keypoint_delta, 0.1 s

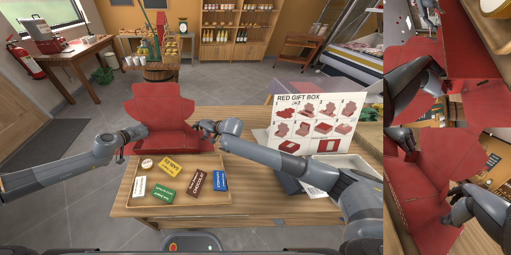R 47 518 448, -23 96 14, -54 -24 80, 54, tips 17 26 124, 29 106 123, 6 87 124, -15 79 121. L -256 507 457, -20 65 73, -92 14 -38, 0, tips 16 -38 123, 24 -48 124, 6 -45 63, -14 -43 56. Base. Head 0 46. Camera 1380, 0 72 70, 100 0 0

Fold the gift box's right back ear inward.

R499501501498499503503501496t500500500i499499501m500500500r500500500 L499507501500499501500499501t510468484i498524486m500500500r500500501
